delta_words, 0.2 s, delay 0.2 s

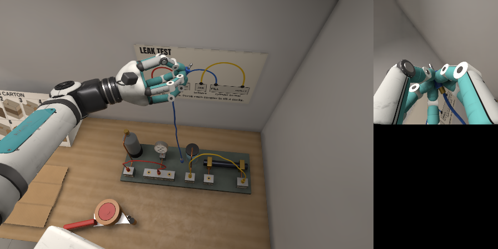R -13 370 375, 94 -1 33, 1 100 1, 14, tips 0 -13 142, 9 -3 140, 13 10 143, -13 10 143, -9 -3 140. Base. Camera 1069, 0 85 53, 100 0 0

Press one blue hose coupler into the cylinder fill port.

R right 3 down 14 near 36 cw 2 tipleft 1 close 14t500502499i497502498m490496495r510495495l503501499 B500500500
